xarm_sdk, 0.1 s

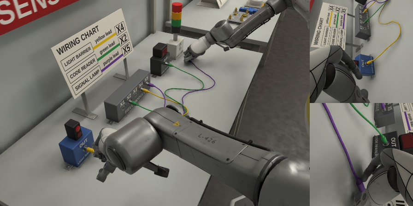R 646 -439 6, 50 -28 -82, 49 87 0, 13, tips 16 30 122, 18 73 123, 7 47 80, -11 43 71. L 617 464 192, 45 21 -87, -42 91 0, 12, tips 16 -31 122, 18 -71 124, 7 -47 80, -11 -44 71. Camera 336 808 731, 29 -72 -62, -93 -38 0
right.set_servo_cartesian([646.3, -439.2, 6.1, 179.8, 34.6, 150.3])
right.set_gripper_position(106)
right.move_thumb(16.4, 30.5, 122.2)
right.move_index(17.5, 72.6, 123.5)
right.move_middle(6.9, 46.7, 80.0)
right.move_ring(-10.7, 43.4, 71.1)
left.set_servo_cartesian([617.2, 463.7, 192.0, 179.8, 29.7, -155.4])
left.set_gripper_position(100)
left.move_thumb(16.4, -30.6, 122.1)
left.move_index(18.1, -70.8, 123.6)
left.move_middle(6.6, -47.1, 79.8)
left.move_ring(-10.9, -43.6, 71.2)

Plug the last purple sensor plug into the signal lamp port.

right.set_servo_cartesian([644.8, -435.9, 6.4, 180.0, 34.8, 143.1])
right.set_gripper_position(104)
right.move_thumb(16.1, 30.3, 121.4)
right.move_index(17.6, 71.0, 123.5)
right.move_middle(6.9, 47.2, 79.7)
right.move_ring(-10.5, 43.3, 71.2)
left.set_servo_cartesian([617.5, 463.6, 191.9, 179.8, 29.7, -155.3])
left.set_gripper_position(97)
left.move_thumb(16.8, -30.7, 122.1)
left.move_index(17.9, -70.9, 123.5)
left.move_middle(6.5, -46.5, 79.9)
left.move_ring(-10.9, -43.7, 71.4)
